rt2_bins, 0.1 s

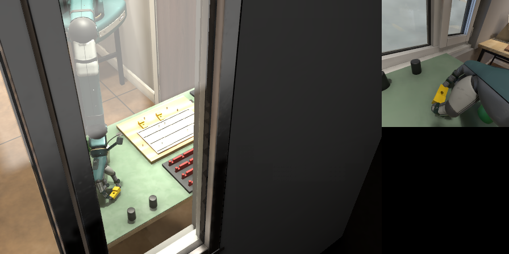R 435 -501 7, 55 -3 -83, -5 -100 0, 28, tips 15 16 124, 15 74 125, 6 44 69. Base. Camera 1104 -1374 1257, -29 69 -66, 92 39 1

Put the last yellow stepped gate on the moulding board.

0 128 135 142 129 129 131 220 128 128 128 128 128 128 128 128 128 128 128 128
